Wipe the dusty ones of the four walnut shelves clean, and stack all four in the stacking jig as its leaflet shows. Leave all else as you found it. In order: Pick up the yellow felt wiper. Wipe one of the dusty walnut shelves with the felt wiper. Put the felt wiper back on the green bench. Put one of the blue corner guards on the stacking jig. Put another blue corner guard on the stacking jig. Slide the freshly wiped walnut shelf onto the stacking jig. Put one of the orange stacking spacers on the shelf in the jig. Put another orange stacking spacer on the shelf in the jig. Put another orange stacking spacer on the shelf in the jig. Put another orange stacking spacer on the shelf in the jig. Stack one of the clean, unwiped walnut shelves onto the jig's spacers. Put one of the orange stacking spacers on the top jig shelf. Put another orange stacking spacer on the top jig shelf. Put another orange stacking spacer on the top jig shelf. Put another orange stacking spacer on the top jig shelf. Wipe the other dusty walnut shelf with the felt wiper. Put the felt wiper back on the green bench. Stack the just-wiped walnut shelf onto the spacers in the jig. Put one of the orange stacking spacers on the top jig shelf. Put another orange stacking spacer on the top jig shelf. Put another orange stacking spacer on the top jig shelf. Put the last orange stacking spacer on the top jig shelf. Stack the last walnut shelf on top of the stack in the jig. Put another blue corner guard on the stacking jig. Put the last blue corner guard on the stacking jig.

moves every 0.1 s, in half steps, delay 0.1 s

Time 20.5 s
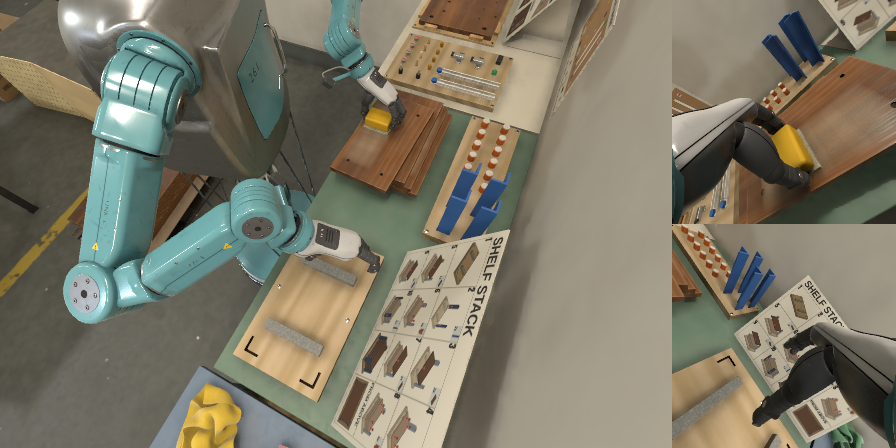C563 R491648306500600500599500486096t515488623i521606624m504606625e402625288 L518672414503600498411504545063t515497625i521420626m505419626e494630501

L526506549
L526506549
L526506549
L525506548
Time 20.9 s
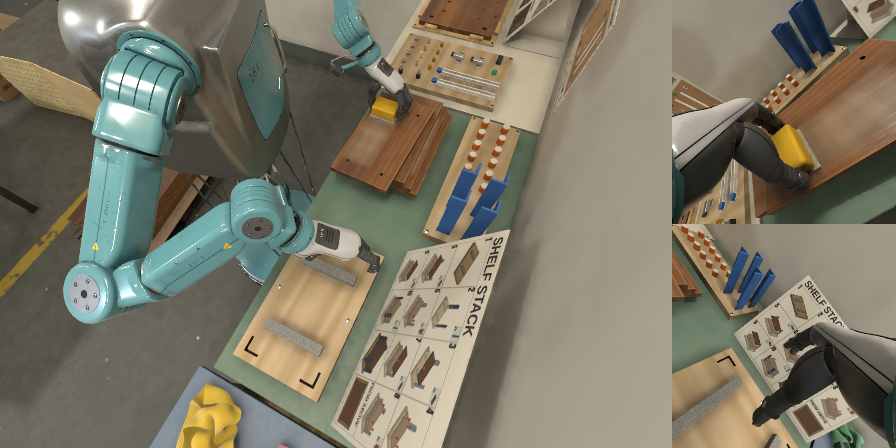C563 R491648306500600500599500486096t515488623i521606624m504606625e402625288 L523672424503600498411504545063t515497625i521420626m505419626e491625510

L525506548
L523506545
L521506540
L516506532
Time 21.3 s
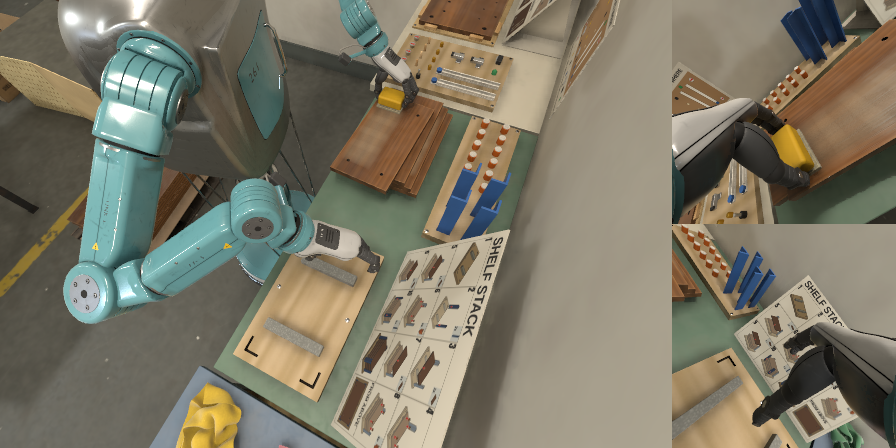C563 R491648306500600500599500486096t515488623i521606624m504606625e402625288 L529672434503600498411504545063t515497625i521420626m505419626e487620518

L512506524
hold
L503506508
hold
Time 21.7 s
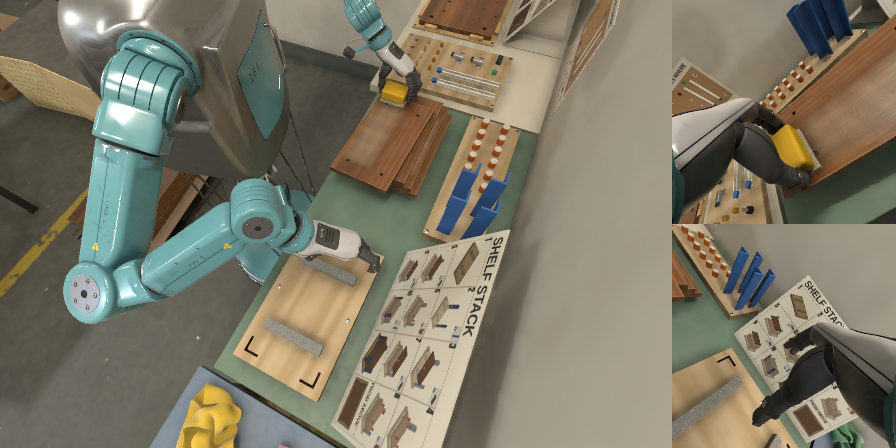C563 R491648306500600500599500486096t515488623i521606624m504606625e402625288 L531672437503600498411504545063t515497625i521420626m505419626e486619520

hold
L499506502
L496506494
L489504485
L481506471
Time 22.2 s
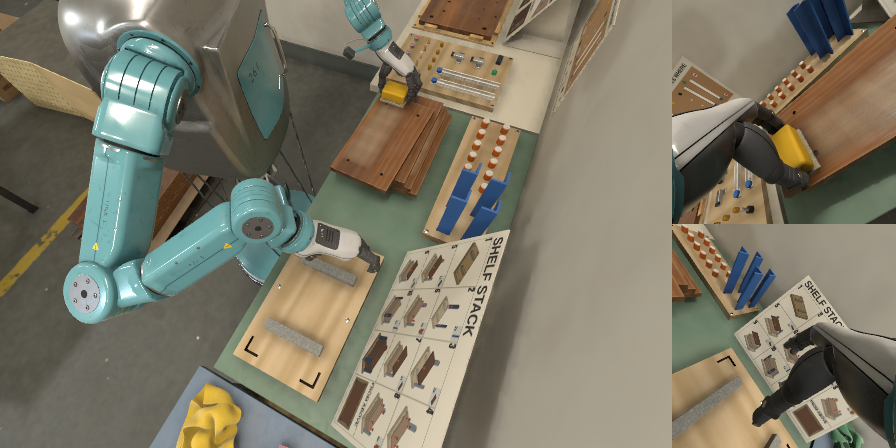C563 R491648307500600500599500486096t515488623i521606624m504606625e402625288 L530672437504600498410504544063t513497625i521420626m505418626e486620519

L476506461
L475504458
L475504458t503476499m499508499
L475504458
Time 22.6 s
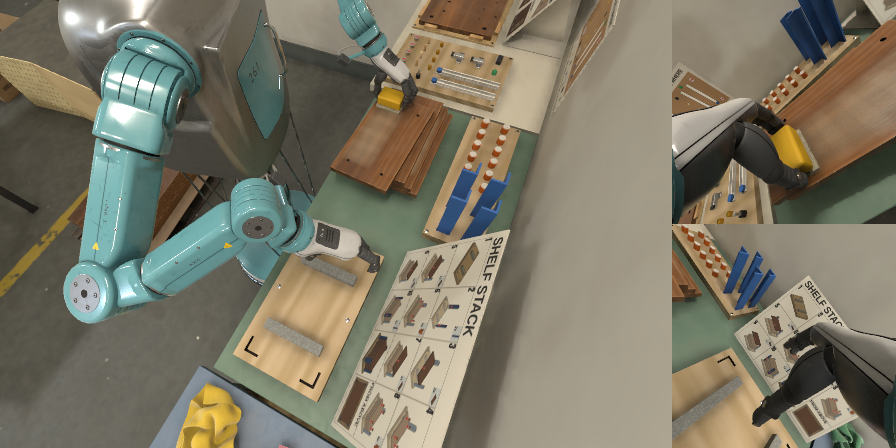C563 R491648307500600500599500486096t515488623i521606624m504606625e402625288 L526672429504600498410504544063t513497625i521420626m505418626e489624513

L475504458
L475506458
L474504460
L474504460
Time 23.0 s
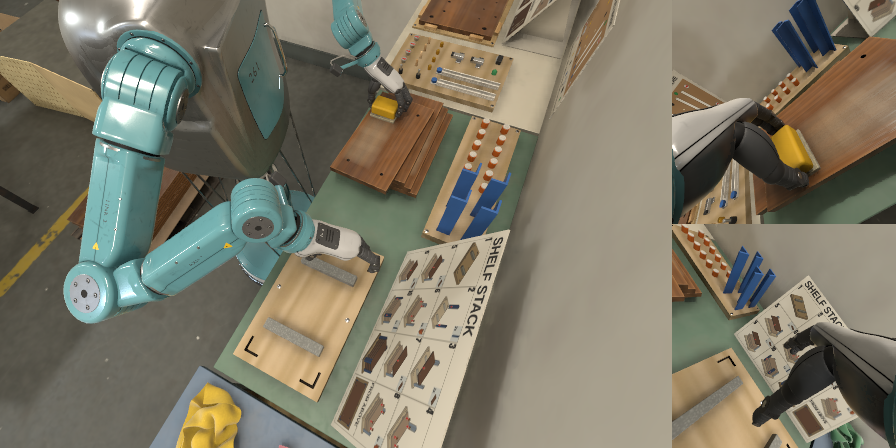C563 R491648307500600500599500486096t515488623i521606624m504606625e402625288 L521672421504600498410504544063t514497625i520420626m503419626e491629506

L475504458
L475504458
L475504458
L475504458t503476499m501507499
